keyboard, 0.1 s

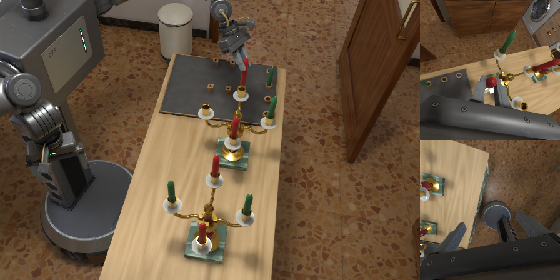R -363 960 630, 0 100 0, -94 0 -34, 110. L 158 998 1102, 44 80 -40, -62 -5 -79, 18. Base. Camera 2200, 3 79 61, 100 -4 0

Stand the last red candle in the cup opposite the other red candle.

L> d1 f9 j1 x3
